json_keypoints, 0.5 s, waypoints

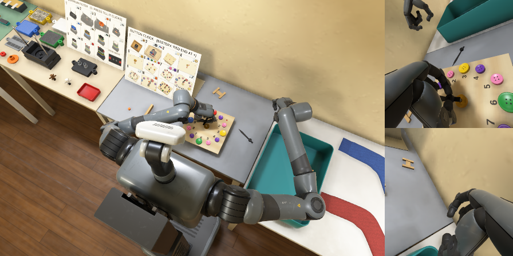R 612 -235 145, 0 0 -100, 83 56 0, 18, tips 17 22 108, 26 70 109, 6 44 75, -13 40 66. L 449 61 88, -1 1 -100, -58 82 1, 3, tips 16 -32 107, 25 -58 109, 6 -45 63, -14 -42 56. Base. Camera -119 -221 1283, 38 24 -89, 48 -88 -4
{"right": {"points": [612.4, -234.8, 264.7, 596.3, -245.5, 144.8, 628.0, -224.3, 144.7], "thumb": [17.3, 22.4, 107.6], "index": [26.1, 70.3, 108.8], "middle": [5.6, 43.8, 74.8], "ring": [-13.1, 40.4, 66.5]}, "left": {"points": [449.3, 60.4, 208.4, 442.2, 70.5, 88.5, 455.1, 52.1, 88.3], "thumb": [16.5, -32.2, 107.0], "index": [24.9, -57.5, 109.1], "middle": [5.6, -44.9, 63.2], "ring": [-13.5, -42.4, 56.5]}, "base": [0.0, 0.0, 0.000]}

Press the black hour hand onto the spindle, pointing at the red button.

{"right": {"points": [611.9, -233.9, 265.1, 595.6, -244.7, 145.2, 627.7, -223.1, 145.1], "thumb": [17.4, 22.3, 107.6], "index": [26.1, 70.5, 108.5], "middle": [5.6, 44.1, 75.0], "ring": [-13.3, 39.9, 65.8]}, "left": {"points": [450.2, 53.1, 201.8, 444.3, 61.1, 81.8, 455.8, 44.7, 81.8], "thumb": [18.6, -36.4, 104.8], "index": [25.0, -52.5, 106.2], "middle": [5.6, -45.0, 63.3], "ring": [-13.4, -42.4, 56.4]}, "base": [0.0, 0.0, 0.001]}
